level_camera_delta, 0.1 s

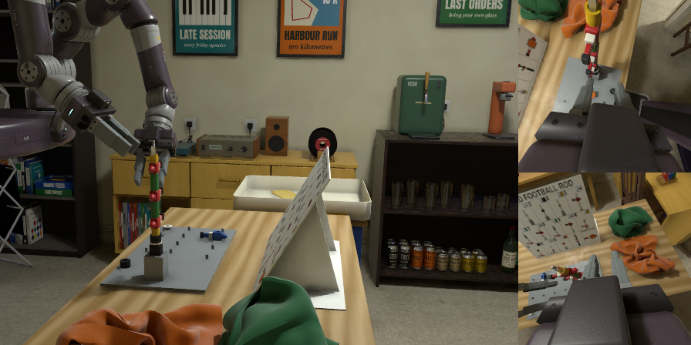R -249 150 981, 77 61 -17, -22 0 -98, 26. L -246 252 1154, -3 76 -65, -100 0 4, 40. Base. Camera 466, 0 20 98, 100 -2 0

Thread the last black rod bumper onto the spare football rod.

R500500500 L479549491500495499500 B500500500
